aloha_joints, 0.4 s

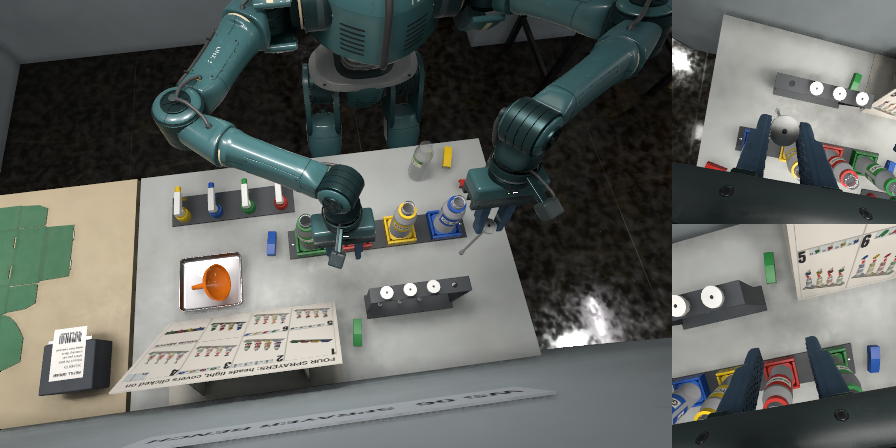R joints 95 33 -91 93 -97 84 60, 539 -134 258, 24 0 -97, 0 -100 0, 42. L joints 113 28 -97 86 -85 86 57, 551 115 377, 31 0 -95, 0 -100 0, 25. Torso joints 434. Base. Camera 749 -167 1021, -34 3 -94, 13 99 -1
[1.980, 0.489, -1.694, 1.500, -1.481, 1.494, 1.003, 0.23, 1.661, 0.581, -1.596, 1.615, -1.697, 1.468, 1.043, 0.38, 0.434, 0.000, 0.000, 0.000]

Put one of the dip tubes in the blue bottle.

[2.024, 0.611, -1.687, 1.732, -1.460, 1.516, 1.112, 0.20, 1.654, 0.442, -1.599, 1.461, -1.737, 1.438, 1.034, 0.38, 0.434, 0.000, 0.000, 0.000]
